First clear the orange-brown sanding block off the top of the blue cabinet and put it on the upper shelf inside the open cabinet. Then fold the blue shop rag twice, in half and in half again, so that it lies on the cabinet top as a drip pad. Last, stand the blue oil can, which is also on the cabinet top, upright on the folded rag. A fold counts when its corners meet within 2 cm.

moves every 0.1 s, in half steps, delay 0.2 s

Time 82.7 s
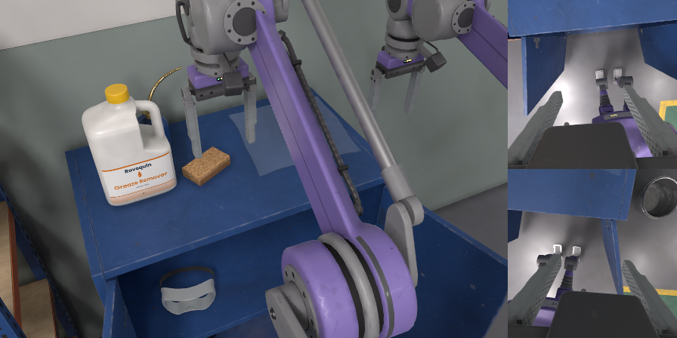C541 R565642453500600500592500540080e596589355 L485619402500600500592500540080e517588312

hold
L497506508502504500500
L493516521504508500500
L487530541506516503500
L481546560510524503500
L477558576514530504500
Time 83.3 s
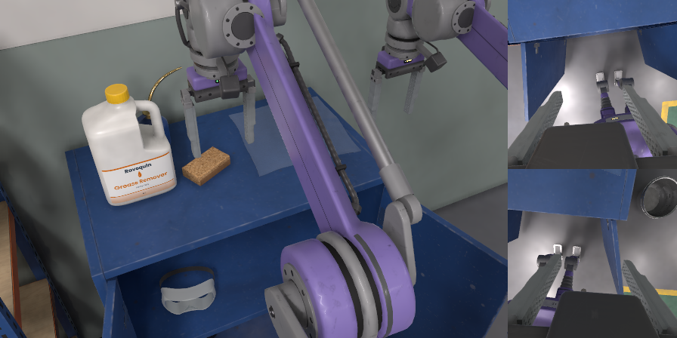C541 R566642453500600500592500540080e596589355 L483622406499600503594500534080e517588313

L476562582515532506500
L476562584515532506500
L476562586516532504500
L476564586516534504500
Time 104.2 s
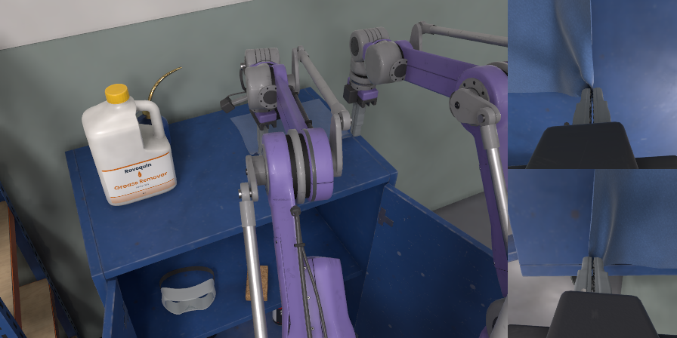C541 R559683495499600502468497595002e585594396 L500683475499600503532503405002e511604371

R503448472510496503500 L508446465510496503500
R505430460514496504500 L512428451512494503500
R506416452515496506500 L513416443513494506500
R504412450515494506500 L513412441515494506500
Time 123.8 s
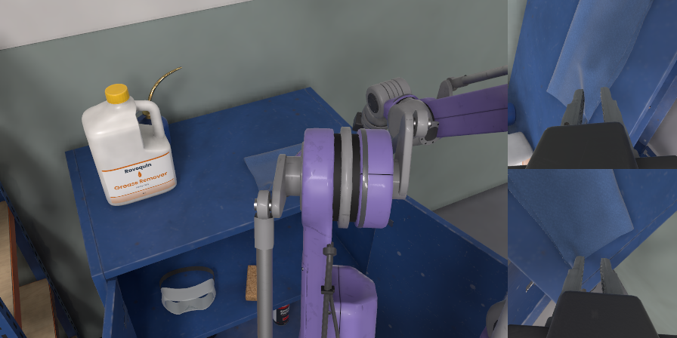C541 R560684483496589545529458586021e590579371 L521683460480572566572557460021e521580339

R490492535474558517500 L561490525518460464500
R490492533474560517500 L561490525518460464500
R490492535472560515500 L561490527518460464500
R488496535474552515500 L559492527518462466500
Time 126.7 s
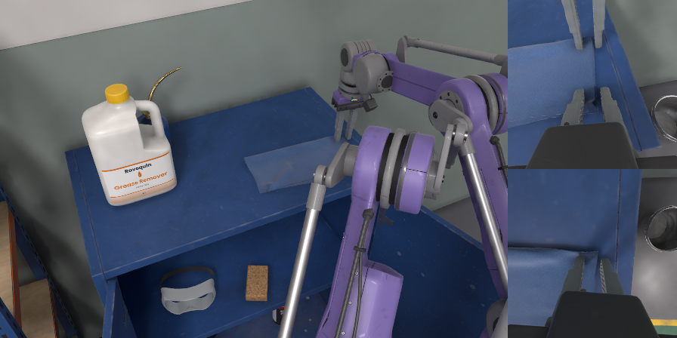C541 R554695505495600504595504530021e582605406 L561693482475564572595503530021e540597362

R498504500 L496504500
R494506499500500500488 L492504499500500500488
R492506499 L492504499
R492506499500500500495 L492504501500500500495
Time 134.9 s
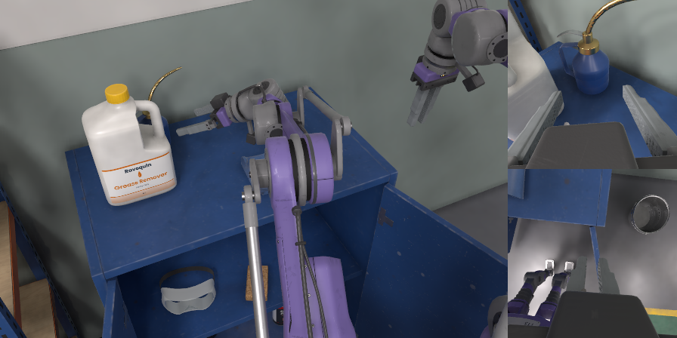C541 R582648457493599513591501541014e598573346 L451671495418546534538500593080e512608375

L462522516
L477512509
L491504505
hold
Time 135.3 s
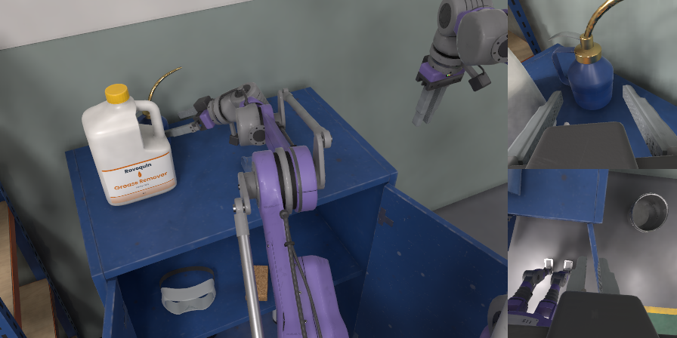C541 R584648456494599513591501541014e598573345 L441676499417546532535499594080e508619381

hold
L490504503
L479510506
L467516510
L460520513
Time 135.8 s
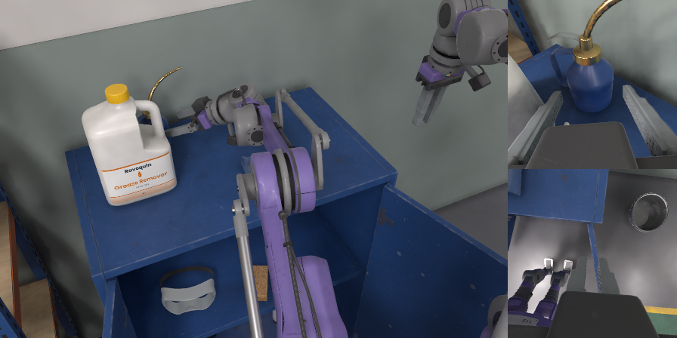C541 R584648456494599513591501541014e598573345 L440677500417546532536499593080e507620382

L460520513
L466516512500502502500
L473514509
L477512507500500500500
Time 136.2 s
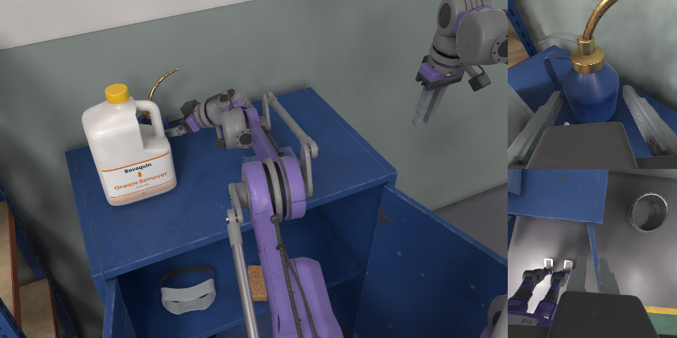C541 R584648456494599513591500541014e598573345 L430681503417546532536500593080e502629384

L479512508
L483510508
L489506505
L496502502
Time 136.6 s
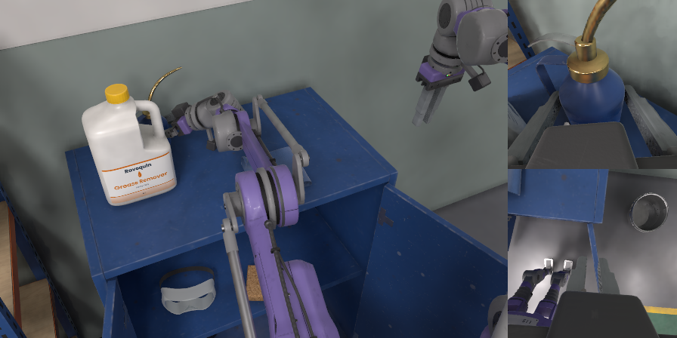C541 R584648456494599513591500541014e598573345 L426684505417545532536500593080e500634386

hold
L500500500500500500485
hold
hold
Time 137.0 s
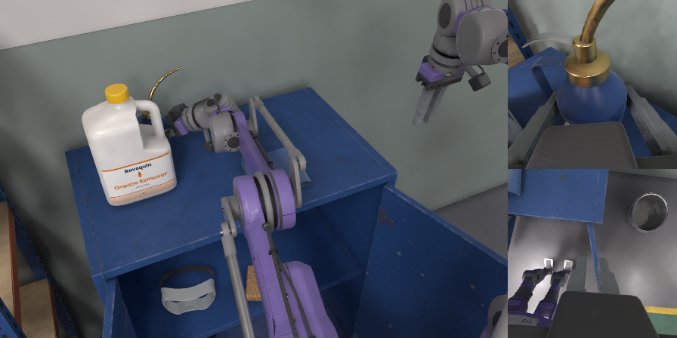C541 R584648456494599513591500541014e598573345 L425684505417545532536500593080e500635386

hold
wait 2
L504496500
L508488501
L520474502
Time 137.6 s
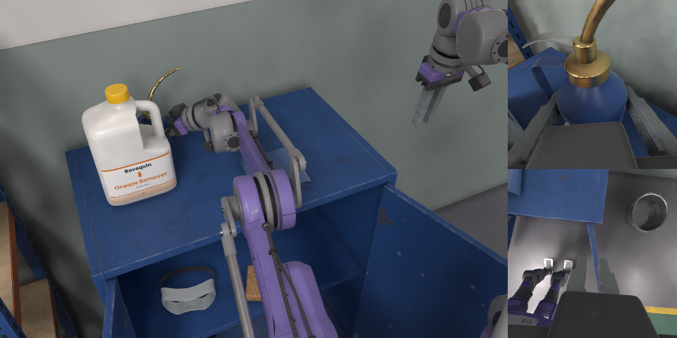C541 R584648456494599513591500541014e598573345 L424684505417545532536500593076e500635386

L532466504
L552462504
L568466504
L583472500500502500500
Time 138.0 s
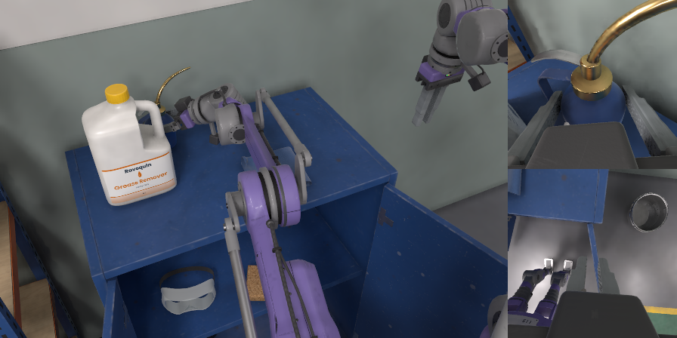C541 R584648456494599513591500541014e598573345 L430679506417546532536500593078e502632386

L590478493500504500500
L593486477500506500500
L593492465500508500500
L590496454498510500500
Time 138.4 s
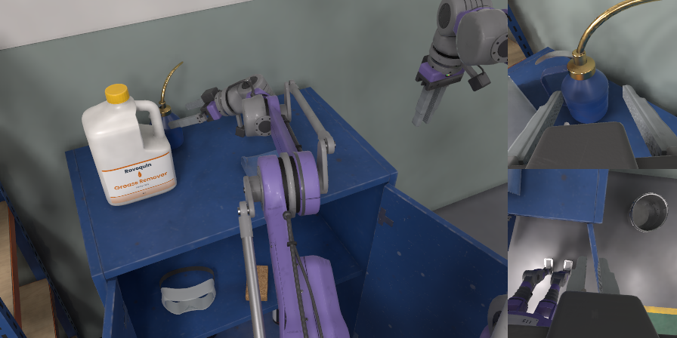C541 R584648456494599513591500541014e598573345 L448673505418545534538500592079e509623383

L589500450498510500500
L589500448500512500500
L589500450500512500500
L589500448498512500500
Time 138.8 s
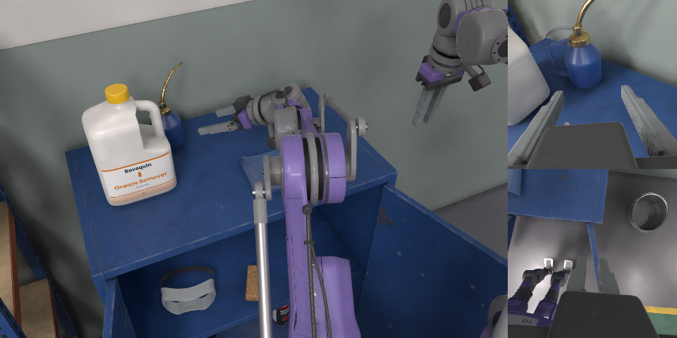C541 R584648456494599513591500541014e598573345 L468673495421545541546500589068e517608375

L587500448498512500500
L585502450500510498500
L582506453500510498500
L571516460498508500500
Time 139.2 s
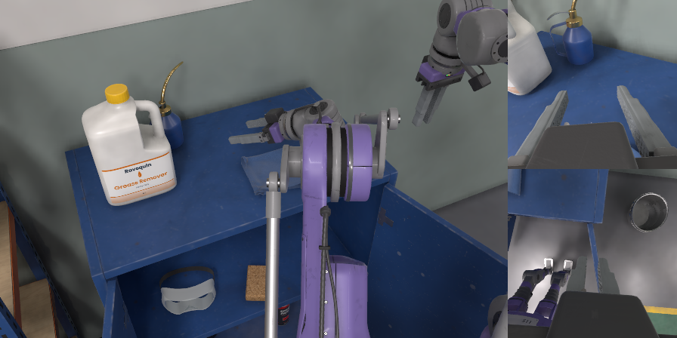C541 R584648456494599513591500541014e598573345 L488672483425545548554500584065e523597366

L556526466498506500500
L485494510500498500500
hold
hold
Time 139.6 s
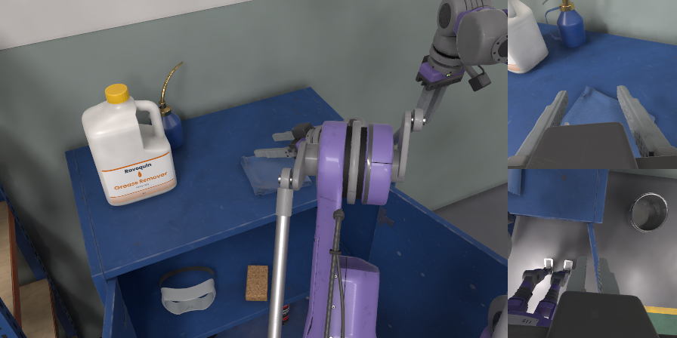C541 R584648456494599513591501541014e598573345 L499674477427545552558500581065e527594361

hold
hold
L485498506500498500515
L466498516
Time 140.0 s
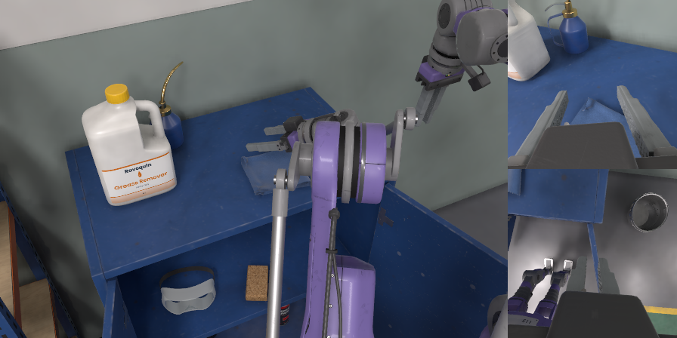C541 R584648456494599513591500541014e598573345 L497673478427545551557500582065e526594362

L442498527500494500500
L423496535500490500500
L411494540500488500500
L406494543502488500500
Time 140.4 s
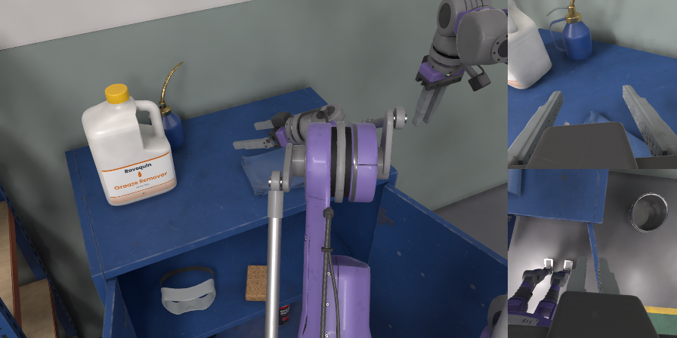C541 R584648456494599513591501541014e598573345 L485673484424545547553500585080e522597365

L406494543502490500500
L406496543500490500500
L413504540500492500500
L421512537500494500500
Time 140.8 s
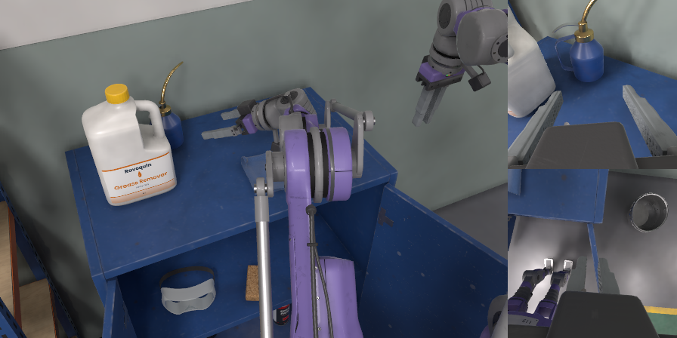C541 R584648456494599513591500541014e598573345 L464671493421545541546500589080e516605373

L431520534
L440526527
L457522519
L474516513
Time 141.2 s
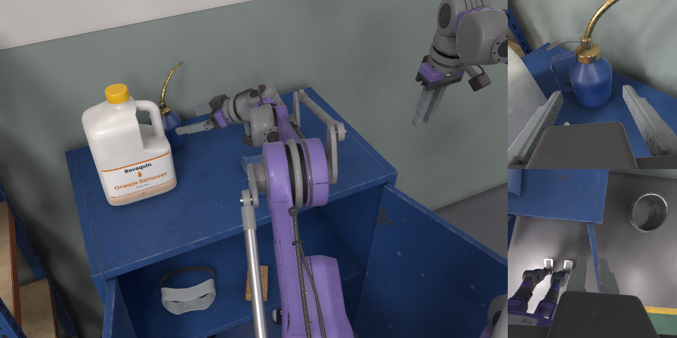C541 R584648456494599513591500541014e598573345 L450675500420546538543500590080e511613378

L487508507
hold
hold
hold
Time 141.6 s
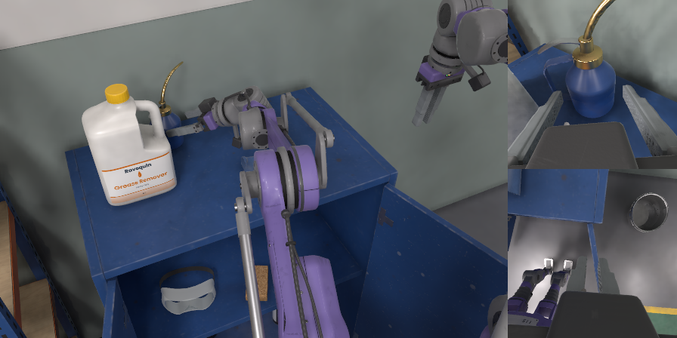C541 R584648456494599513591500541014e598573345 L445678502420546538543500590080e508618381

hold
L492504503
L481510508
L470516513500498500500
L466520514
L468518512
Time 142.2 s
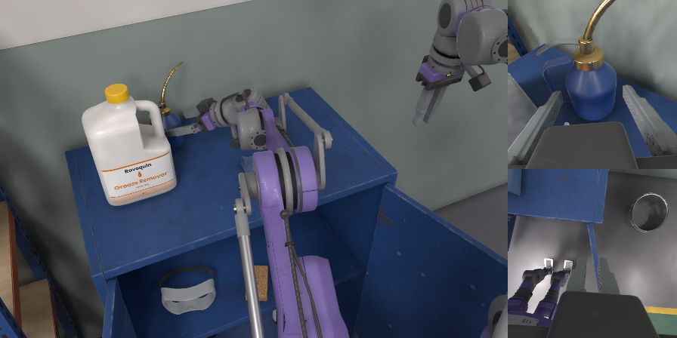C541 R584648456494599513591500541014e598573345 L442679504420545538543500590080e507622382

L475514511
L481512510
L481512510
L481510510
